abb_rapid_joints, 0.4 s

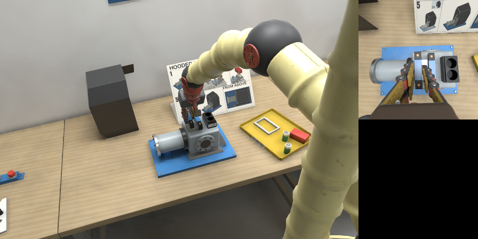R joints -33 34 30 67 -9 27 19, 714 417 202, 36 15 -92, 36 -93 0, 17. Torso joints 379. Base. Camera -212 300 969, 76 13 -64, 10 -99 -9
MoveAbsJ [-32.8,34.1,29.5,66.7,-9.3,27.0,18.9], vmax, fine, tool0;
g_MoveTo 17.4;
Set_torso [378.6];
Set_base [0.0,0.0,0.0];

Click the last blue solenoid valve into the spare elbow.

MoveAbsJ [-32.8,34.7,29.8,66.5,-9.5,26.4,19.2], vmax, fine, tool0;
g_MoveTo 9.5;
Set_base [0.1,0.0,0.0];
